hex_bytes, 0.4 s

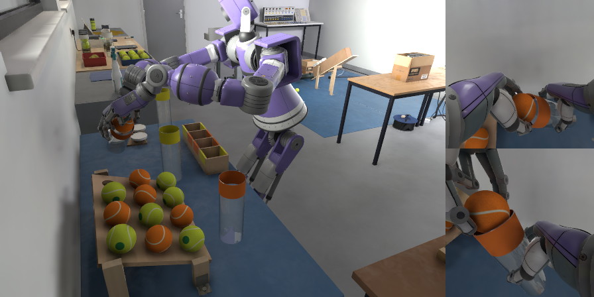R -379 480 1026, 8 99 -13, -85 0 -53, 67, tips 15 4 125, 24 86 125, 6 87 125, -10 43 56. L -330 401 953, -26 88 39, 83 0 55, 62, tips 15 -7 124, 24 -85 126, 6 -85 125, -10 -44 55. Base. Camera 668, 0 46 89, 100 0 0

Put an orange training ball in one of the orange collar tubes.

8008008008008008007338008008008008008008008008008008008008008008008008008002D77FF86E80080179B80080079A80080082A853800800800
